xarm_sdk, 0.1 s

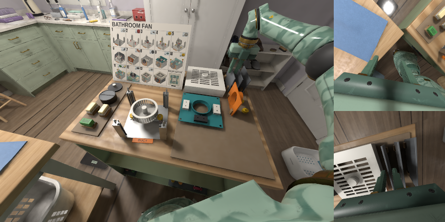R 596 -509 954, 0 0 -100, -49 -87 0, 18. L 399 401 1072, 0 0 -100, 0 -100 0, 60. Base. Head -17 50. Camera 185 -22 1264, 61 -19 -77, -29 -96 0
right.set_servo_cartesian([596.5, -509.4, 954.3, 180.0, 0.3, -29.4])
right.set_gripper_position(142)
left.set_servo_cartesian([399.1, 401.2, 1071.8, 179.9, 0.2, -0.2])
left.set_gripper_position(463)
base.move(0.0, 0.0, 0.0)
head.move(-16.9, 50.1)

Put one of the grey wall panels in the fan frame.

right.set_servo_cartesian([596.1, -509.1, 940.7, 180.0, 0.2, -29.4])
left.set_servo_cartesian([399.0, 401.2, 1071.9, 179.9, 0.2, -0.2])
